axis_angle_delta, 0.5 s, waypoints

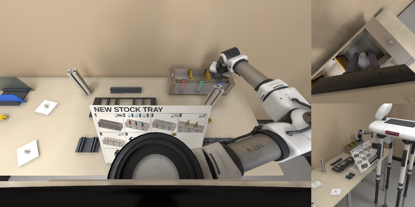R 774 -373 82, 37 -22 -90, -51 -86 0, 30. Base. Head 0 57. Camera 240 0 614, 54 0 -84, 0 -100 0

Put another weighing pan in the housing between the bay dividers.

position: -1.9 1.5 4.4; rotation: -0.42 -0.91 0.03 0.1
